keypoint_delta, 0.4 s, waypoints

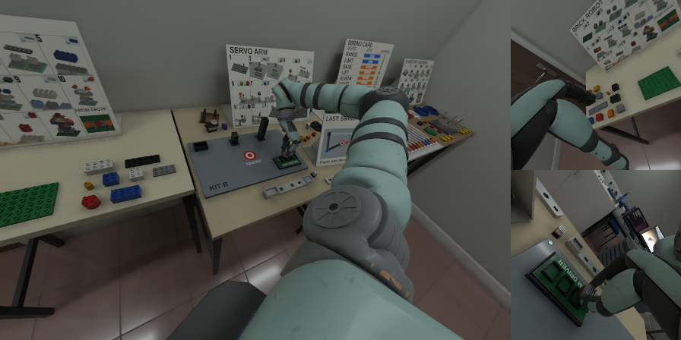R 188 406 441, -6 98 -19, 44 -14 -89, 5, tips 13 27 104, 13 50 105, 5 38 53. L -448 160 -24, 0 100 0, 75 0 -67, 81, tips 13 10 103, 18 -89 104, 3 -90 105. Base. Head -49 41. Camera 1262, 14 75 64, 98 -19 0

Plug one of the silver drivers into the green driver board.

R499502499503500497499502506t501510497i501491497m500500500 L500500500 B500500500
